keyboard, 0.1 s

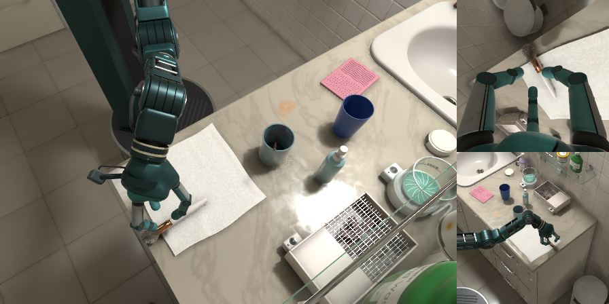R -120 599 178, 4 95 -30, 46 25 85, 38, tips 0 -27 152, 24 14 152, -24 14 152. Camera 670, 2 88 47, 100 -2 0

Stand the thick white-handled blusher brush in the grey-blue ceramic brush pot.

> a1 f11 s4
